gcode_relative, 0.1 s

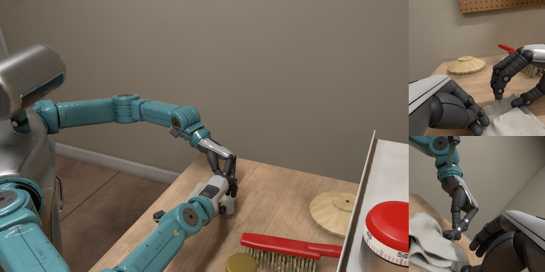R 596 -202 28, 49 40 -78, 61 49 63, 25, tips 15 27 124, 21 67 125, 4 67 126. L 610 -134 19, -20 -57 -79, -86 49 -14, 0, tips 13 -63 118, 21 -44 123, 5 -40 121. Camera 330 -939 642, 25 84 -48, 95 -31 -5

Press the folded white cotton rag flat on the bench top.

T1 G91 G1 X0.0 Y0.0 Z0.0 A0.0 B0.0 C0.0 S28.2
T1 M100 (thumb) 1.1 1.0 1.1
